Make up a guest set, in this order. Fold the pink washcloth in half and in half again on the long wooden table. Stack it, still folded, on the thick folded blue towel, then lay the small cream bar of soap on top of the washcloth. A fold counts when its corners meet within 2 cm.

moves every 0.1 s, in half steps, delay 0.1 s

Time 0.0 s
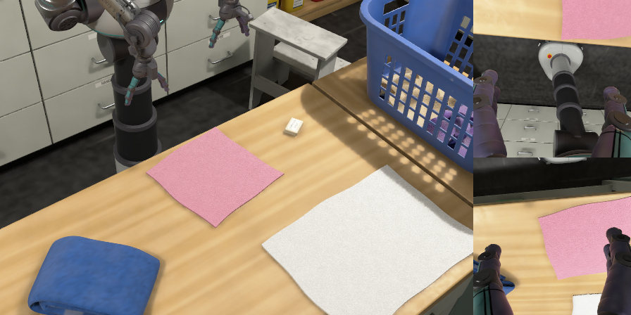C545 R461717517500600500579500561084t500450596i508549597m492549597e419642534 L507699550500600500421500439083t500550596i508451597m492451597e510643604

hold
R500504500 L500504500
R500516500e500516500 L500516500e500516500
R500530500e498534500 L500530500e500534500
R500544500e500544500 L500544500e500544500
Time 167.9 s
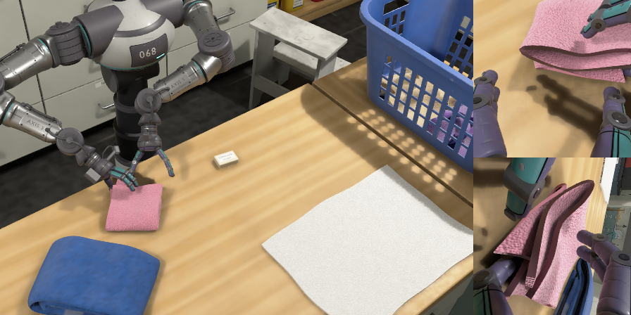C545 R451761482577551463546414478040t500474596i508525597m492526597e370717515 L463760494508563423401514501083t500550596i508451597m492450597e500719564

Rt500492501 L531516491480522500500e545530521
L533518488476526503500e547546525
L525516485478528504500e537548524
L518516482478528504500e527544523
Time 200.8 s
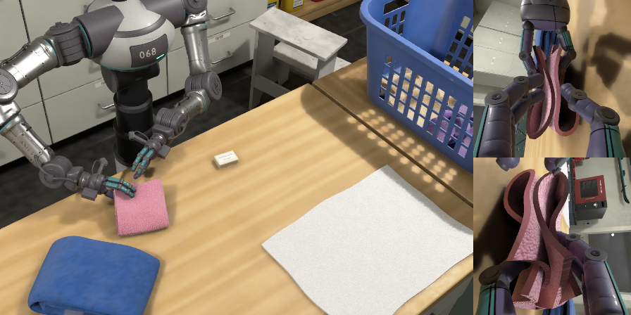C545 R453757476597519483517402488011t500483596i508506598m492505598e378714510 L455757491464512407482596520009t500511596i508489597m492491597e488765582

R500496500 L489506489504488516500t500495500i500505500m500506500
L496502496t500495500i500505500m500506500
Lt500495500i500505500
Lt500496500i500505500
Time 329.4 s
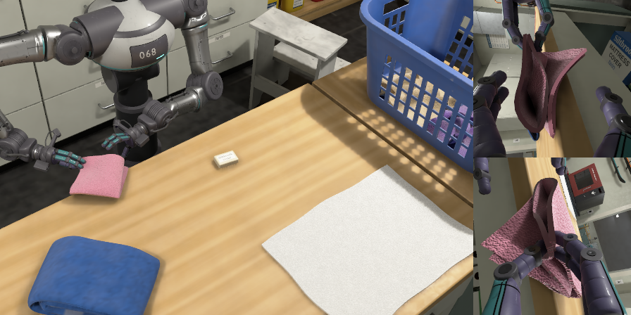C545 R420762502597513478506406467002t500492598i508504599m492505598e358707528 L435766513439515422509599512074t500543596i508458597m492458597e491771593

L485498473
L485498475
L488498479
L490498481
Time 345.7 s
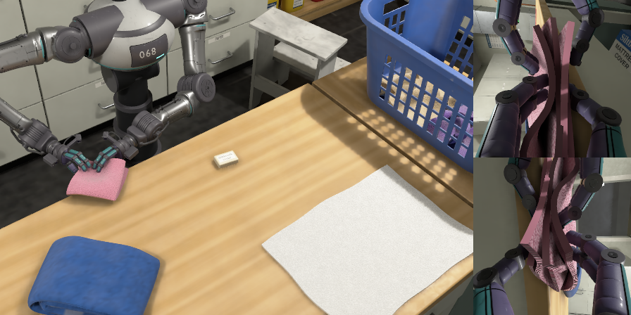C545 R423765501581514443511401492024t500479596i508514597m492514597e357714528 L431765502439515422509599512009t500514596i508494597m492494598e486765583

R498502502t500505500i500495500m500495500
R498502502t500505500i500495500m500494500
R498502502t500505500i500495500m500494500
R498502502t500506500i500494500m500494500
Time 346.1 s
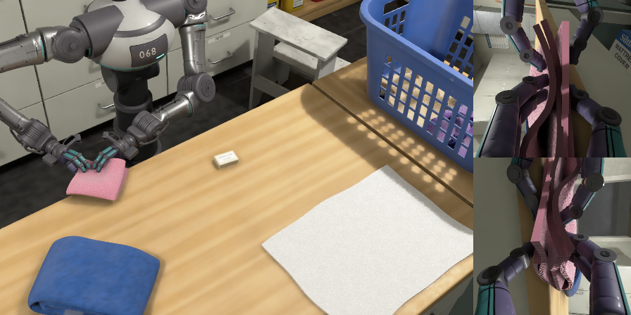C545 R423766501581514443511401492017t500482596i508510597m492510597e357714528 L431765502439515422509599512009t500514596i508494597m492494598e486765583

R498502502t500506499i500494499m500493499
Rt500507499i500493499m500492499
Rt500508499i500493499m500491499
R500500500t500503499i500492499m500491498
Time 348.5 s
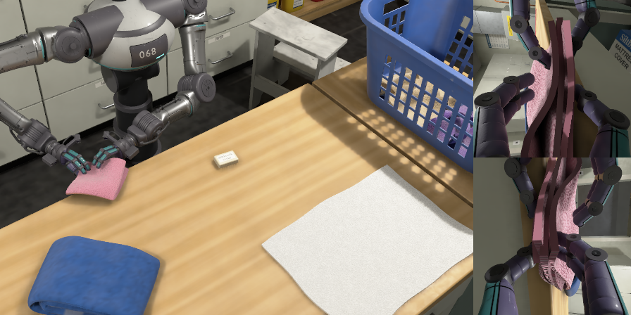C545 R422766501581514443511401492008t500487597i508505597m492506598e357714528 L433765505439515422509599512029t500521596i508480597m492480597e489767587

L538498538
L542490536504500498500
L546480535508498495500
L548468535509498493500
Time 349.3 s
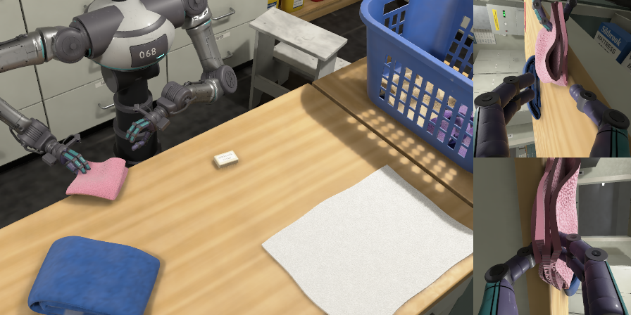C545 R422765501580516443513401491007t500487596i508506597m492506598e356711530 L454755521443530423518595524029t500520596i508480597m492481597e507766596

R505478493507500509500t500521489e499466508 L581444538521486486500
R509482489507500511500 L584444533523482485500e582424499
R512488485507500511500 L586446531523478485500e593400506
R514492480507500509500 L590450529523476487500e587392521
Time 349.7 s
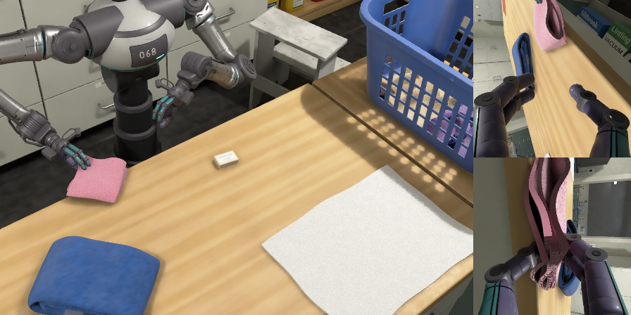C545 R424761499579525444520403486007t500488596i508506598m492505598e356706531 L471744529456548424524588542029t500520596i508480597m492481597e524751597

R514494480507500507500 L592458528523474489500e570394535
R516496480 L594468534523472489500e556400550
R516498482502500504500 L595476538523474491500e543416564
R509498489 L593486542526474495500e530434569
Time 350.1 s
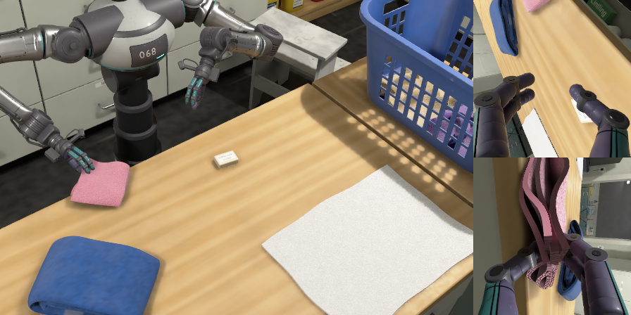C545 R427760495578530445525405482007t500488596i508506598m492505598e357707530 L491736536475563427521577560029t500520596i508480597m492481597e536730607

L594492546526474497500e518450571
L594494548524474495500e509468565
L594494548522472496500e504482560
L592496548522472498500e500476552
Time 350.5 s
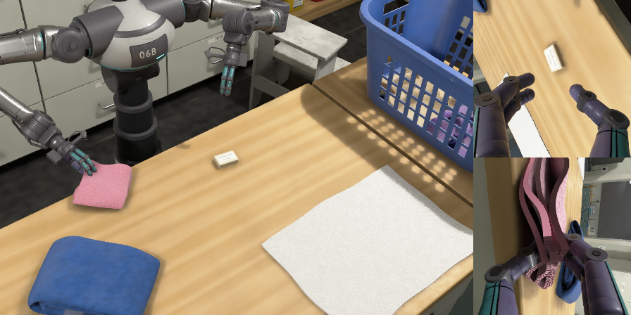C545 R428760494577531445525405482007t500488596i508506598m492505598e357707530 L512734546491576436509565576029t500520596i508480597m492481597e539723621

L592496550522472498500e497474551
L592496552520472498500
L584498549520472500500
L552500533512482501500
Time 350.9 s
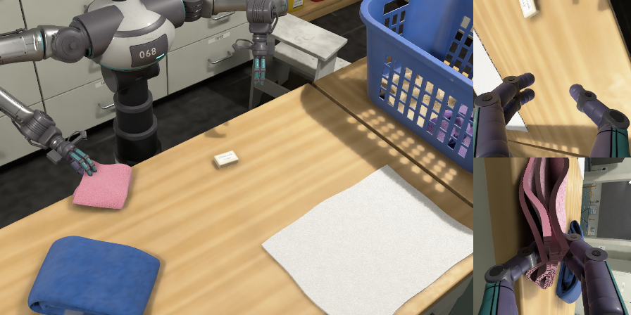C545 R428760494577531445525405482007t500488596i508506598m492505598e357707530 L534734559505586450491551586029t500520596i508480597m492481597e538718631

L519500512
hold
hold
hold
hold
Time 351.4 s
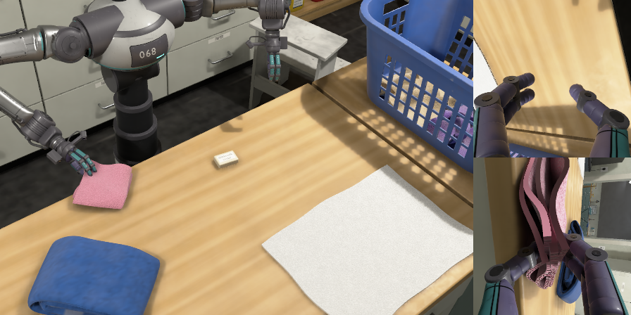C545 R428760494577531445525405482007t500488596i508506598m492505598e357707530 L536734560506587451488549586029t500520596i508480597m492481597e537718632

R512498485500500502500
R523496469502500504500
R527494467
R525496469502500502500
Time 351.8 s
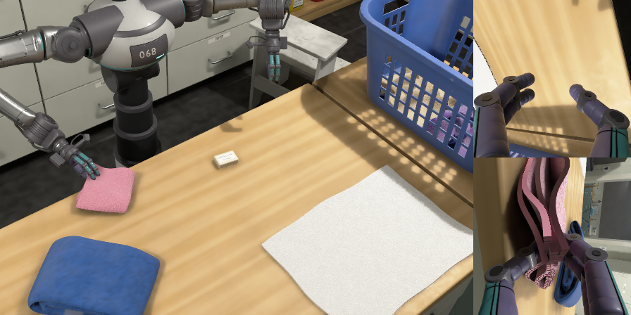C545 R431759489577533445527406481007t500488596i508506598m492505598e358710528 L536734560506587451488549586029t500520596i508480597m492481597e537718632

R523498471502500502500
R521500472502500504500
R519500474
R518500476502500502500
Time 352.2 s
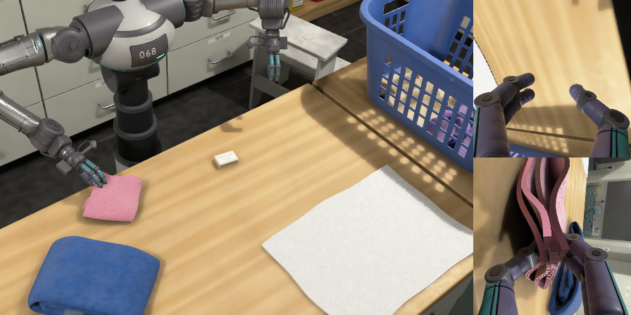C545 R437759483576536446529407479007t500488596i508506598m492505598e360715525 L536734560506587451488549586029t500520596i508480597m492481597e537718632

R514502480502500504500
R511504487503500506500
R502506500505500506500
R495506509505500506500
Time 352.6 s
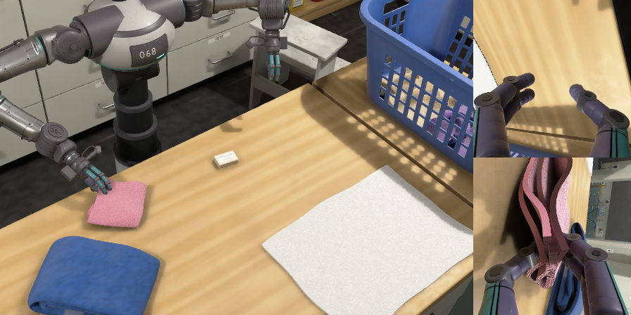C545 R438760481575539447532408477007t500487596i508506597m492505598e361717523 L536734560506587451488549586029t500520596i508480597m492481597e537718632

R493504509
R496502502
hold
hold
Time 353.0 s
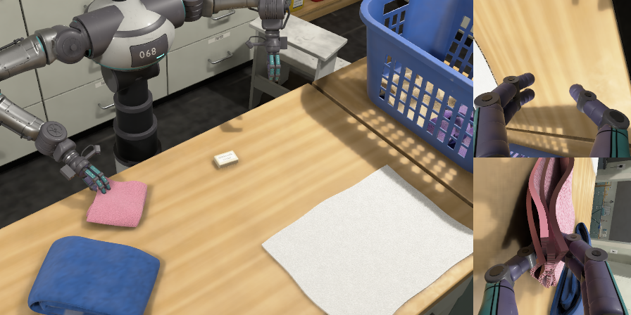C545 R437761482575541447533409476007t500487596i508506597m492505598e360717524 L536734560506587451488549586029t500520596i508480597m492481597e537718632

Ri500483491
Rt500515493i500489494m500488493
Rt500503497i500502498m500502497
Rt500495499i500511499m500512498
Rt500494500i500512500m500512499
Rt500495500i500510499m500511499
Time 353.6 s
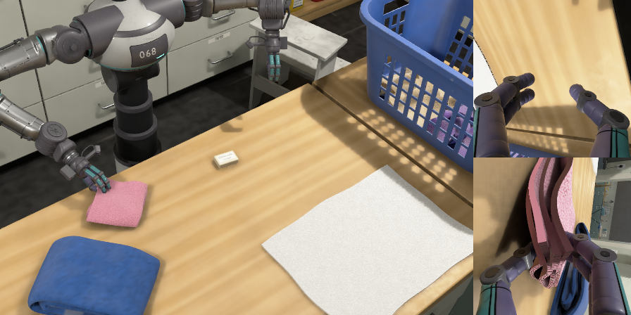C545 R437761482575541447533409476021t500483596i508514597m492514597e360717524 L536734560506587451488549586029t500520596i508480597m492481597e537718632

Ri500505500m500506500
Rt500499500i500501500m500501500
hold
R500498500t500501500
R502496500
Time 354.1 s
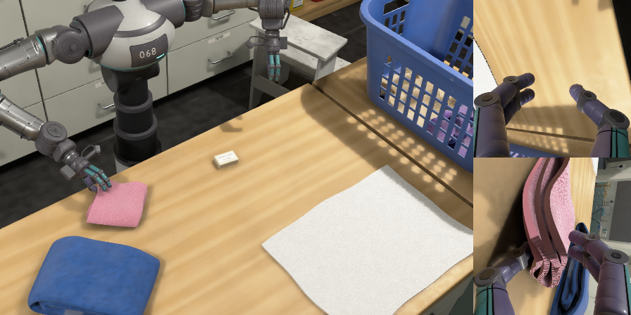C545 R437760482575541447533409476027t500480596i508519597m492519597e360717524 L536734560506587451488549586029t500520596i508480597m492481597e537718632

R502496500
R502496500
hold
R500496500
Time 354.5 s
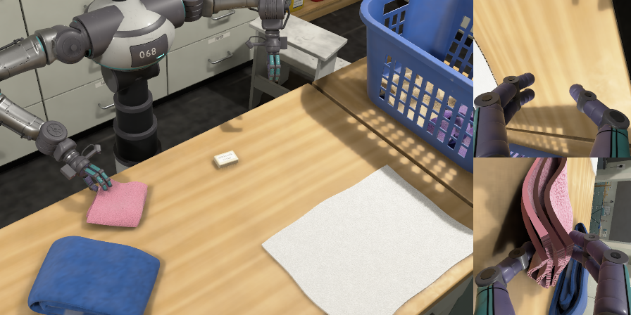C545 R438760482575541447533409476027t500481596i508519597m492518597e361717524 L536734560506587451488549586029t500520596i508480597m492481597e537718632

R500496498
R502496498
hold
hold
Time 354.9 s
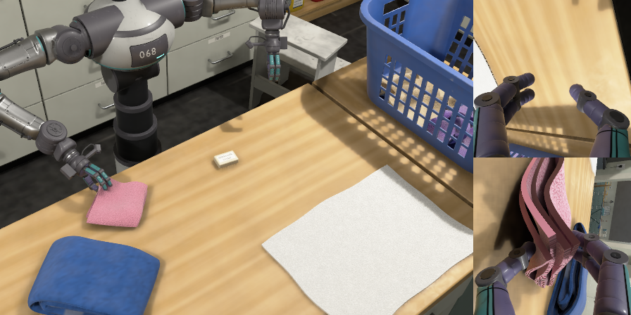C545 R438759481575541447533409476027t500481596i508519597m492518597e361716524 L536734560506587451488549586029t500520596i508480597m492481597e537718632

hold
R500498502500510500500
R500498502500520500500
R500500502500524500500
R500500500500524500500
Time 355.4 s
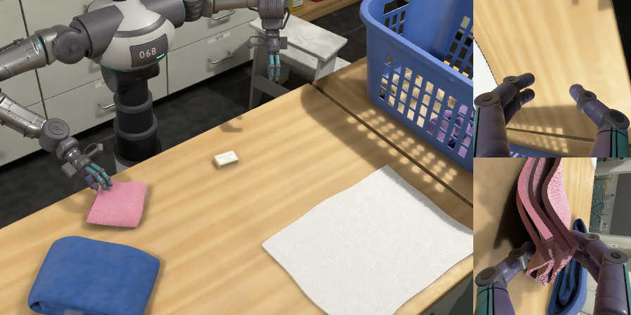C545 R438759481568541439530409473027t500481596i508519597m492518597e361718523 L536734560506587451488549586029t500520596i508480597m492481597e537718632

R500500500500522500500
R500500500500518500500
R500500502500510500500
hold
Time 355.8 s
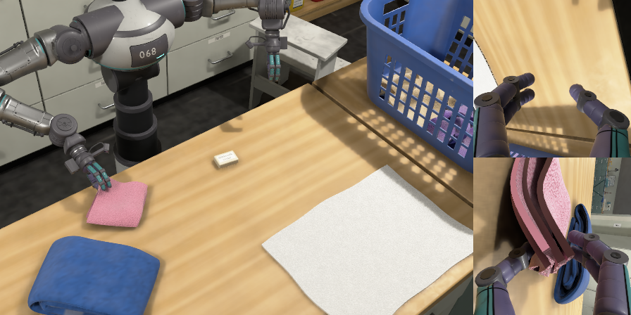C545 R438759481560541431527409469027t500481596i508519597m492518597e362721522 L536734560506587451488549586029t500520596i508480597m492481597e537718632

hold
hold
R500496498506494495500t500496500i500504500m500504500 L476502484494508499500t500497500i500502500m500502500
R498492496509490493500t500493500i500507500m500507500 L453504471488518497500t500492498i500506499m500506499
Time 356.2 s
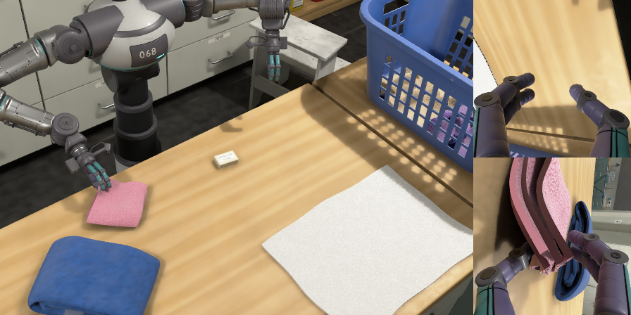C545 R438759481561541433526409468028t500480596i508519597m492519597e362720522 L534734559505586450490551586028t500520596i508481597m492481597e537718632

R495492494511488491500t500492500i500508500m500508500 L440504464483524496500t500497500i500502500m500502500
R496492496513486491500 L437504461481524496500t500502500i500499500m500499500
R497494494515486490500 L433506459482522498500
R497494494515486490500 L431506457480522500500i500499500e502516462
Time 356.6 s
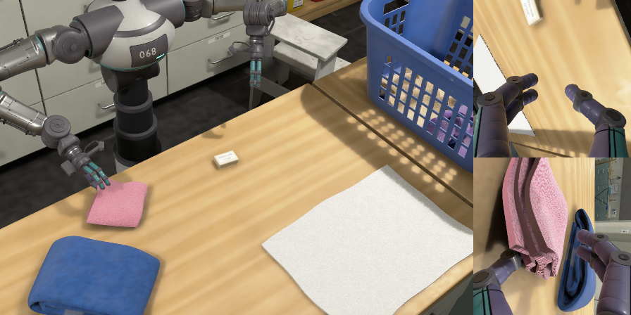C545 R437758480570543443523411462043t500473596i508527597m492526597e360716524 L521735551498579439506561579024t500518596i508482597m492482596e538719626

R496496496513486493500 L429508455480520500500e501520454
R496498496513486493500 L427510454480518502500e498522446
R496500496513486493500 L422510450481514506500e495524438
R496500496513486493500 L420510448481512510500e491526435
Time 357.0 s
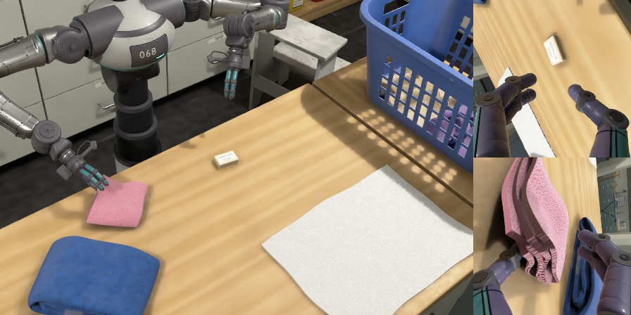C545 R437757480579544457523414454044t500472596i508527597m492527597e360714524 L503737539487568428514573567026t500519596i508482597m492482596e538724615

R498500496515486492500 L418512447483508514500e484528427
R498500496513486495500 L416510445486506520500e478530424
R498500498508490497500 L413512443486506524500e472536427
L415512443487506528500e464540431
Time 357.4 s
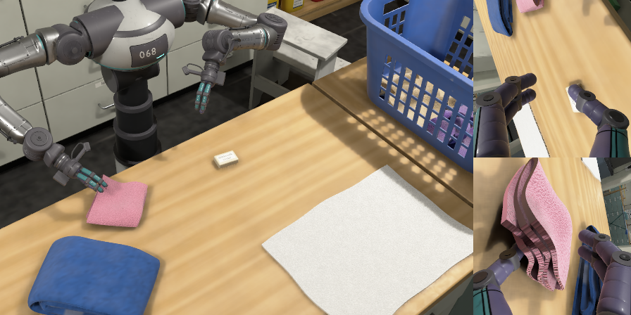C545 R436757479583544466524417450044t500472596i508527597m492527597e361713524 L487739528476559423507581559026t500519596i508482597m492482596e534731600

R500498502502500500500 L416514445489506529500e457542434
L416514445491506529500e449544437
R500500500 L415516443493506527500e443544442
L417520443493504525500
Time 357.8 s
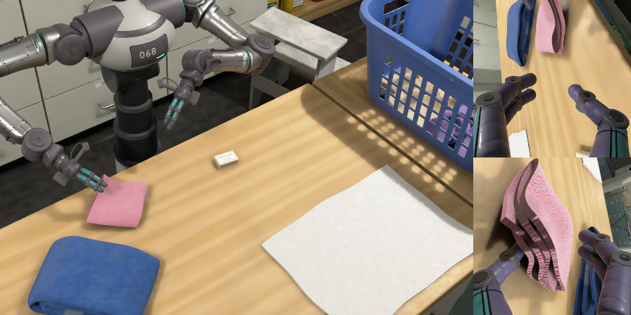C545 R436757479583544467524417449044t500472596i508527597m492527597e361713523 L469742516461547421492584553026t500519596i508482597m492482596e523740586

L418524445494504521500
L422528444496504517500
L433536443499502510500
L449542441
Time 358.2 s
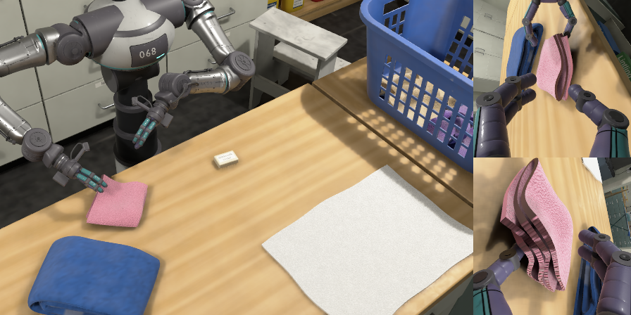C545 R436757479583544467524417449044t500472596i508527597m492527597e361713523 L451749502454539420483584551026t500519596i508482597m492482596e509745576

L468546447
L483542456498500500500
L495526474
hold
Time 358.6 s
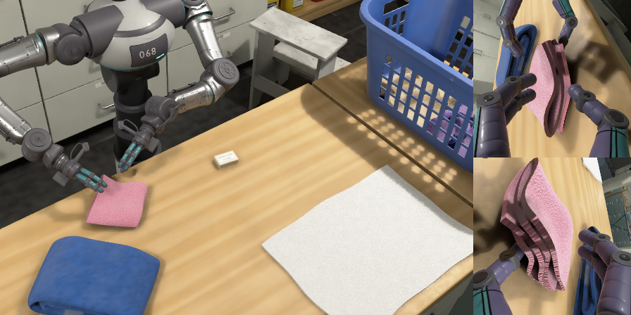C545 R436757479583544467524417449044t500472596i508527597m492527597e361713523 L448756494454539420483584551026t500519596i508482597m492482596e501746572

hold
hold
L493512495511504509500t500502500i500498500m500498500
L488522485522506516500e486486485
L486520479520506514500e478484482
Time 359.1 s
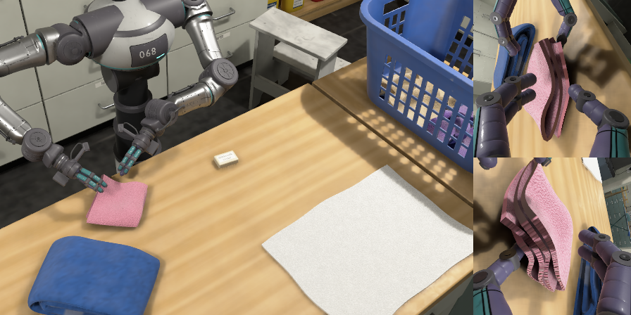C545 R436757479583544467524417449044t500472596i508527597m492527597e361713523 L447758493451541423480581556028t500520596i508481597m492481596e500745570

L485514477513504509500
L489506477
L492502479502500502500
L492498483
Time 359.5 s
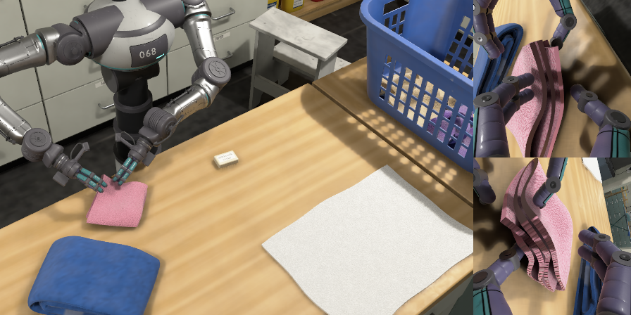C545 R436757479583544467524417449044t500472596i508527597m492527597e361713523 L444761488447544428477575562030t500521596i508480597m492480596e495741567

L494494485
L497490490
L500486496
L500482500
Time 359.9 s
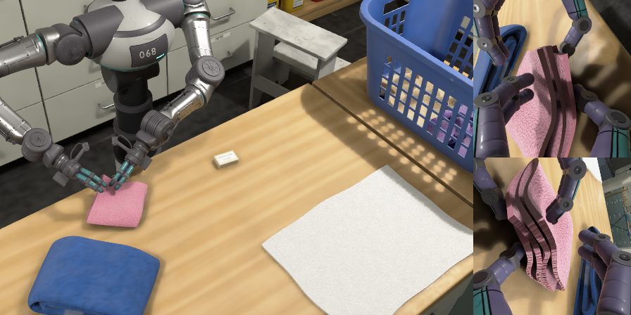C545 R436757479583544467524417449044t500472596i508527597m492527597e361713523 L443760486447544428477574563030t500521596i508480597m492480596e493739565

L500484500
L500490500
hold
hold
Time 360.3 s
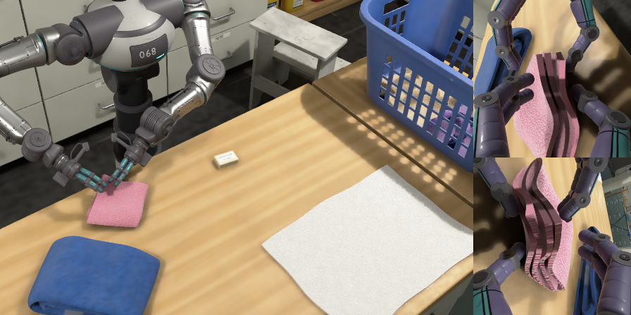C545 R436757479583544467524417449044t500472596i508527597m492527597e361713523 L443757485447544428477574563030t500521596i508480597m492480596e493738565

hold
R498500500504500498500 L500502498
R496500500509500493500 L497502494
R494502501511500493500 L497502494
R494502501511500493500 L497502494
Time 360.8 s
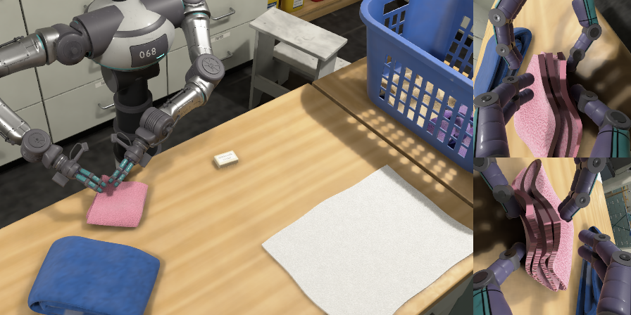C545 R435757479585543469521419445044t500472596i508527597m492527597e361713524 L443758484447544428477574563030t500521596i508480597m492480596e492738565

R496504500510500495500 L500500496
R496506500506500495500
R498508502502500498500 L500496498
R498506502 L500496498
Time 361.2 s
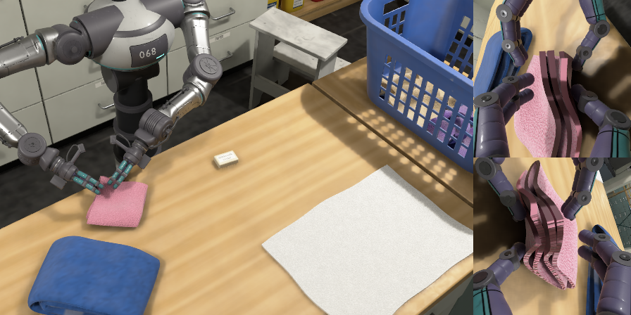C545 R435759479586542471518421441044t500472596i508527597m492527597e360715524 L443758484447544428477574563030t500521596i508480597m492480596e491738564

R500504502 L502496500
R500502502
hold
R500500500
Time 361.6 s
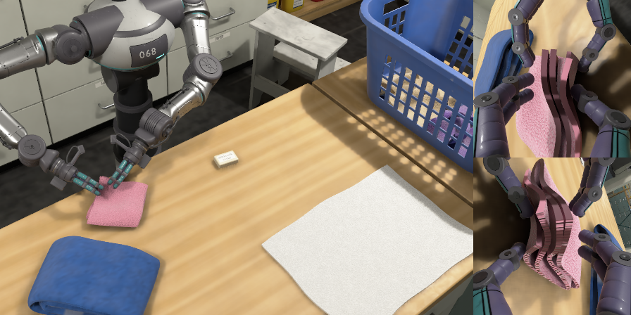C545 R435759480586542471518421441044t500472596i508527597m492527597e360715524 L443757484447544428477575563030t500521596i508480597m492480596e491737564

hold
hold
Ri500507500m500507500
Ri500508500m500508500
Ri500509499m500509499
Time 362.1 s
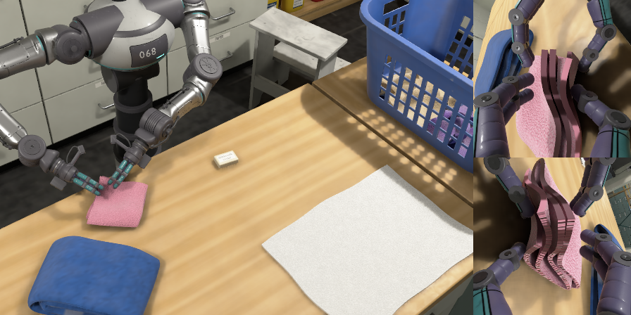C545 R435760480586542471518421441050t500472596i508533597m492533597e360715524 L443757484447544428477574563030t500521596i508480597m492480596e491737564

Ri500510498m500510498
Ri500508499m500508499
Ri500506499m500506499
Ri500504500m500504500
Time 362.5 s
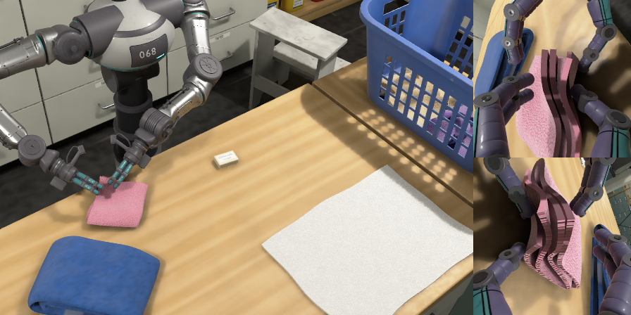C545 R435760480586542471518421441058t500472596i508542596m492542596e360715524 L443757484447544428477574563030t500521596i508480597m492480596e491737564

Ri500504500m500504500
hold
Ri500503500m500503500
Ri500504500m500503500
Rm500503499
Ri500504499m500504499
Ri500504498 L498496502
Ri500504499 L496494502
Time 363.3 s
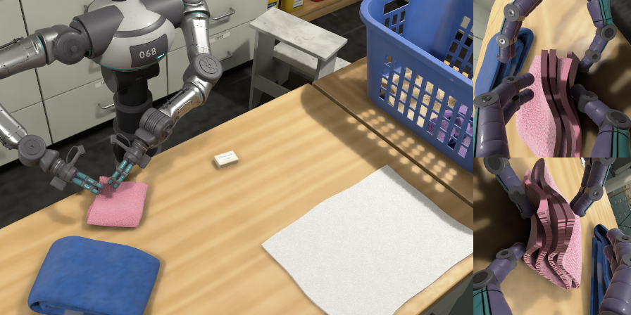C545 R435760480586542471518421441067t500472596i508550595m492550595e360715524 L443757484447544428477574563030t500521596i508480597m492480596e491737564

Ri500503499m500502499 L494492503
Ri500502499m500502499 L494490501
Ri500503499m500502500 L494490499
L496492498
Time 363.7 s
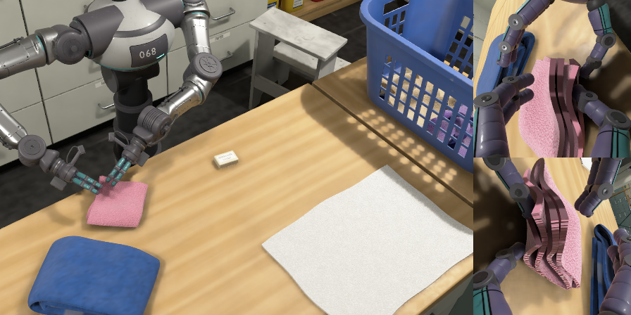C545 R435760480586542471518421441070t500472596i508554594m492552594e360715524 L442755484447544428477574563030t500521596i508480597m492480596e491736564

Rm500502500
Ri500502499m500503499 L500498500
Ri500503499m500503499
Rm500503499
Ri500503499m500503499
Rm500503498
Rm500503498
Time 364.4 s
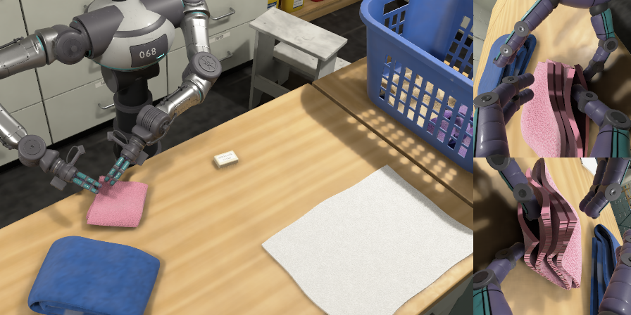C545 R435760480586542471518421441076t500472596i508561591m492558592e360715524 L441755484447544428477574563030t500521596i508480597m492480596e491736564

Ri500501499 L502502496
Ri500502498 L503504494
Ri500503498 L503506492
L503506492
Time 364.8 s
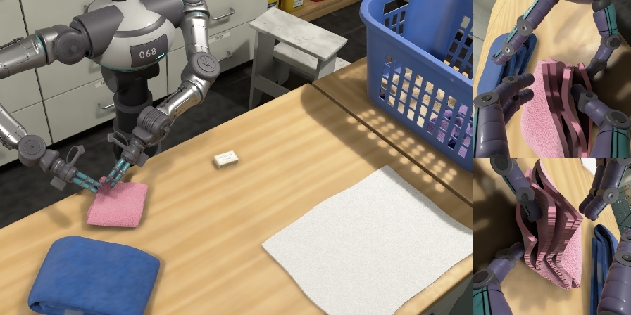C545 R435760480586542471518421441077t500472596i508560591m492560591e360715524 L442755482447544428477574563030t500521596i508480597m492480596e489736563

L503506492
L503506492
L501504494
hold
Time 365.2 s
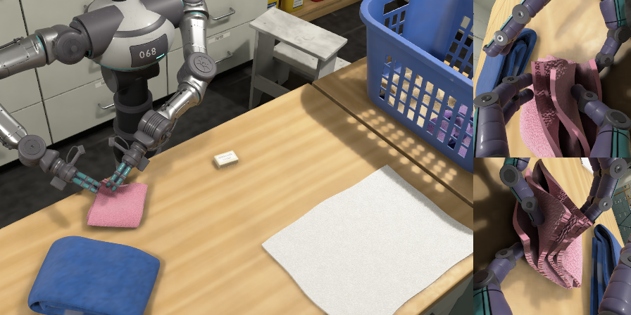C545 R435760480586542471518421441079t500472596i508563589m492560591e360715524 L442757481447544428477574563030t500521596i508480597m492480596e487736563

hold
hold
L500498502504502500500
L500496504506506497500
L499494506508506497500
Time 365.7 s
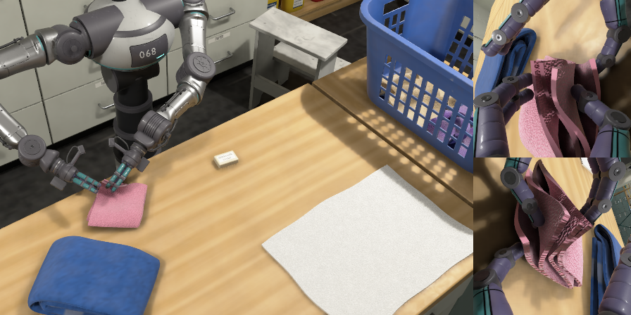C545 R435760480586542471518421441079t500472596i508563589m492560591e360715524 L442757481446546429478573564030t500521596i508480597m492480596e487735563

L499496508508504497500
L499496508508504497500
L499498506508504497500
hold
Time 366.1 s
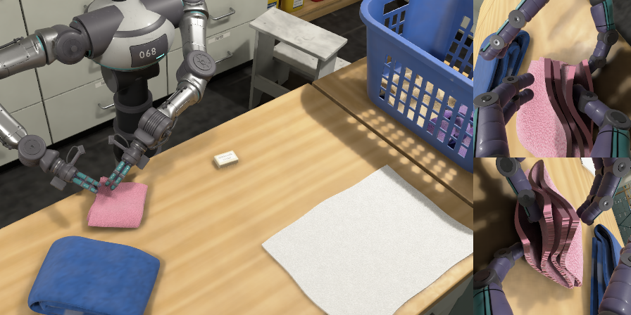C545 R435760480586542471518421441079t500472596i508563589m492560591e360715524 L442756482445551434482570569030t500521596i508480597m492480596e487733562

hold
hold
L502502500
L502504498498496500500
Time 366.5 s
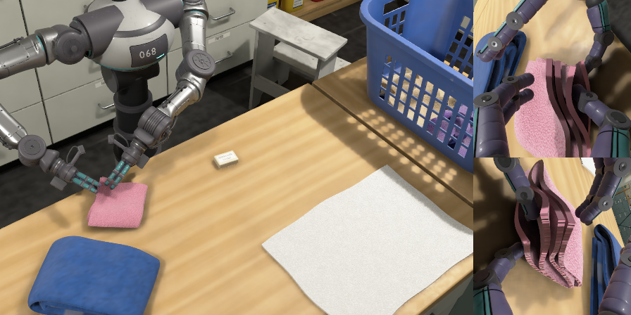C545 R435760480586542471518421441079t500472596i508563589m492560591e360715524 L442756483444552435483569570030t500521596i508480597m492480596e487733562

L502506498496494500500
L504508498496496500500
L504508498498496500500
L502506500498496502500
